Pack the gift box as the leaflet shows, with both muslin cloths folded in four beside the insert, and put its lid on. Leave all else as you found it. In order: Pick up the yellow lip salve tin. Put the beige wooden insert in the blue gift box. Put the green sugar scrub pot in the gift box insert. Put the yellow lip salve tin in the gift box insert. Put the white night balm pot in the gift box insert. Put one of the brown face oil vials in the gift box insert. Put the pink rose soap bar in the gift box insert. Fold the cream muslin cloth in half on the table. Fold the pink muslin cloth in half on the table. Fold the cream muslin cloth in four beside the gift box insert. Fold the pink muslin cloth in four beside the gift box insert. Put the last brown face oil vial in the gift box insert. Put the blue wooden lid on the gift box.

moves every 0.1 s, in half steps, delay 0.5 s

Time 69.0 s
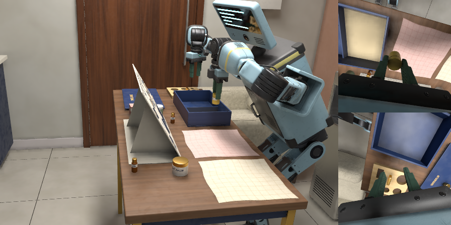C522 R539620691500600500421500438042e552582766 L556616591500600500518500402031e590581525

R491532539501518502500
R490532537500520500500
R490532537500520500500
R492530536500518500500
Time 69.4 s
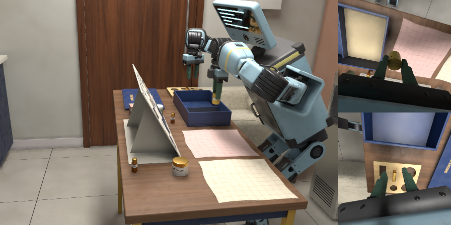C522 R537625701500600499410500457036e558586773 L556616591500600500518500402031e590581525

R494528532500516500500
R493522525500514500500
R497512512
hold
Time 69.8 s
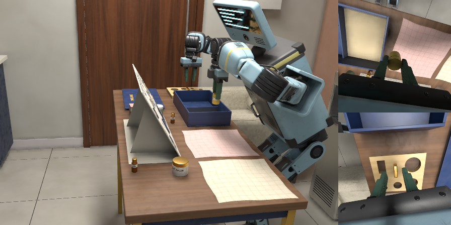C522 R535632709500600500404500471036e564591779 L556616591500600500518500402031e590581525

R500500500
hold
R500500500500500500503
R500506500
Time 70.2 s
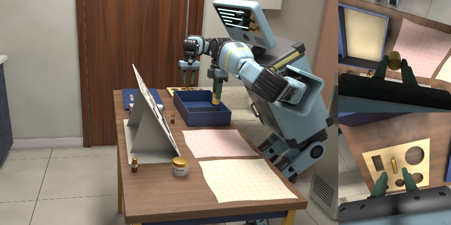C522 R534637714500600499402500480036e568594782 L556616591500600500518500402031e590581525

R500514500500500500494
R500522500
R502526499
R502528499
R500528500500500500497
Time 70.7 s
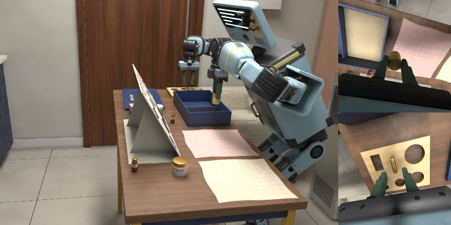C522 R534637714500600499402500480039e568594783 L556616591500600500518500402031e590581525

R498526501
R500520500
R500510500
R500504500
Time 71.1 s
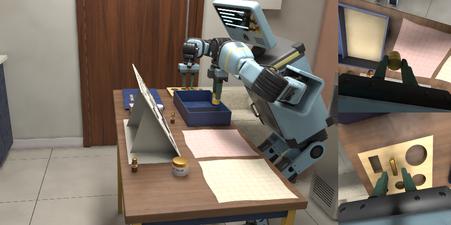C522 R534643714500600500402500480033e568596783 L556616591500600500518500402031e590581525

hold
R500500500500500500470
hold
hold
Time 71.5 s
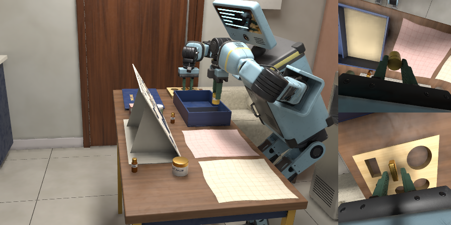C522 R534647714500600500402500480030e568597783 L556616591500600500518500402031e590581525

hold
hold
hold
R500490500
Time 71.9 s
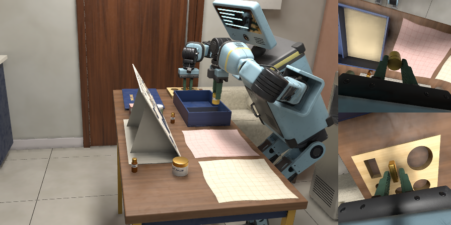C522 R534647714500600500402500480013e568598783 L556616591500600500518500402031e590581525

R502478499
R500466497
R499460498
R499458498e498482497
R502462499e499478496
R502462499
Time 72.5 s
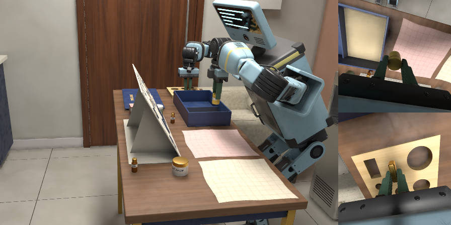C522 R534645714500600500402500480013e568597783 L556616591500600499518499402031e590581525

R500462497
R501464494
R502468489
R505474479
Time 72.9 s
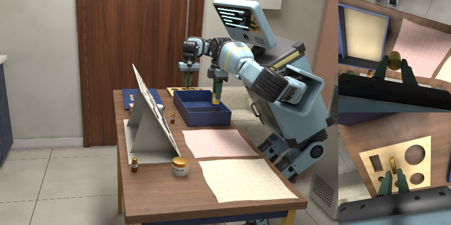C522 R534636714500600500402500480003e568593782 L556616591500600500518500402031e590581525

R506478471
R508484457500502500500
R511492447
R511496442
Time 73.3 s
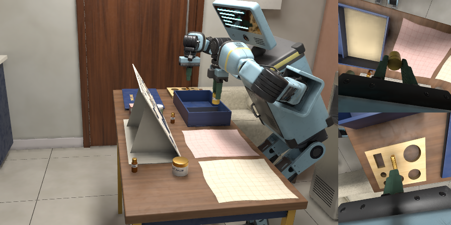C522 R534628712500600500402500480000e566590781 L556616591500600499518499402031e590581525

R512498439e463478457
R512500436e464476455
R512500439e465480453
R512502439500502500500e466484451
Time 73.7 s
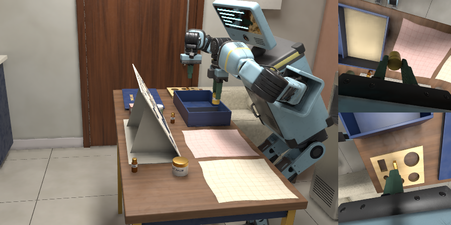C522 R536625703500600500402500481000e560587775 L556616591500600499518499402031e590581525

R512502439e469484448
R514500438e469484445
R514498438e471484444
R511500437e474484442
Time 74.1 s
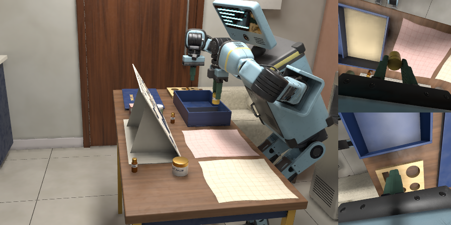C522 R539625688500600500402500481000e552582765 L556616591500600499518499402031e590581525

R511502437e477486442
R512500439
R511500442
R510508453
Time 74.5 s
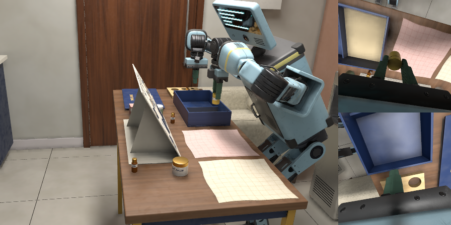C522 R541625677500600500402500482000e545579753 L556615591500600499518499402031e590581525

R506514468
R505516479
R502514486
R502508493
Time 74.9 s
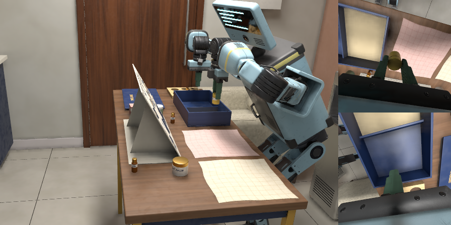C522 R544625662500600500402500482000e541576740 L556616591500600499518499402031e590582525

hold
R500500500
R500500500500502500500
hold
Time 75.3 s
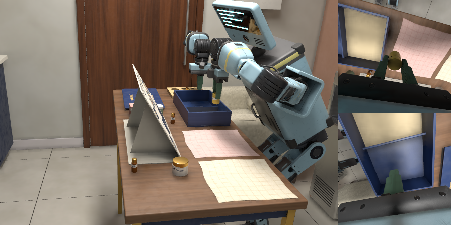C522 R545628658500600500402500482000e539577735 L556616591500600499518499402031e590582525

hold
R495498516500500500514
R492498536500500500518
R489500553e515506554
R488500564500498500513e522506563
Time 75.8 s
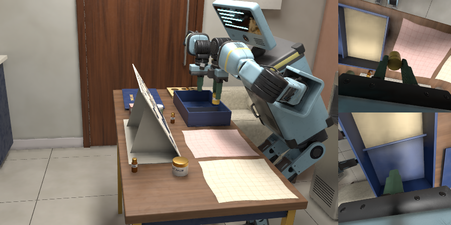C522 R545628658500600500402500483000e538577734 L556616591500600500518500402031e590582525

R487500567
R486502565500500500504
R486502565
R486506565
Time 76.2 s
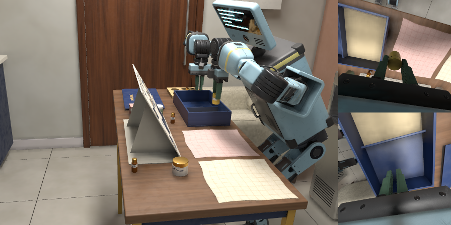C522 R543628664500600500402500482018e540578741 L556616591500600500518500402031e590582525

R487508567
R487508567e537516557
R486508568502498499500e541512555
R486508565
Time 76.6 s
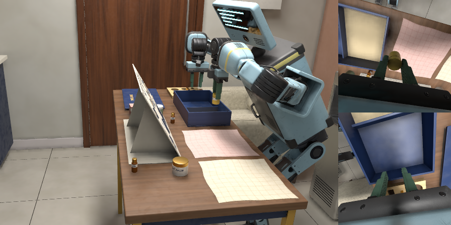C522 R540628679500600499402500482034e546581756 L556616591500600500518500402031e590582525

R486510565
R487510567
R489514563
R493518550500498500500
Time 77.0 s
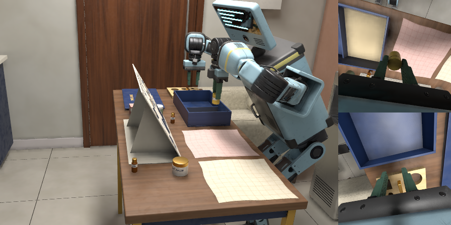C522 R537630693500600500402500481034e554585768 L556616591500600500518500402031e590582525

R493522535
R495524521
R498526511
R499530506
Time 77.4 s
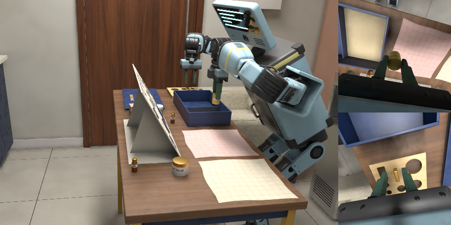C522 R535632706500600500402500481034e563590778 L556616591500600500518500402031e590582525

R500532503
R501534502
R500530500
R500524500
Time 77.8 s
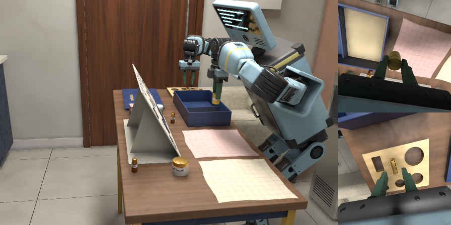C522 R534637713500600500402500480034e567594782 L556616591500600500518500402031e590582525

R500514500
Re503492500
hold
hold
